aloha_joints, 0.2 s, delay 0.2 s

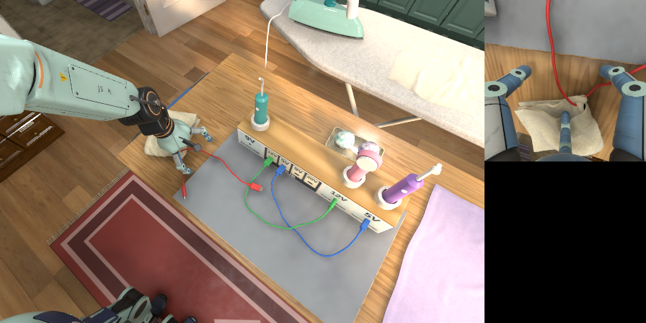R joints -10 53 92 -26 22 -115, 585 68 26, 22 -12 -97, -82 51 -25, 112, tips 0 -66 147, 57 32 146, -53 31 147. Torso joints 322. Base. Camera 364 -270 661, 37 25 -89, 51 -86 -3
[-0.177, 0.922, 1.605, -0.450, 0.387, -2.009, 0.79, 0.000, -0.066, 0.147, 0.057, 0.032, 0.146, -0.053, 0.031, 0.147, 0.322, 0.000, 0.000, 0.000]

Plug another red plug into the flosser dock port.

[-0.197, 0.951, 1.561, -0.518, 0.461, -1.946, 0.80, 0.000, -0.066, 0.147, 0.057, 0.032, 0.146, -0.052, 0.037, 0.148, 0.321, 0.000, 0.000, 0.000]
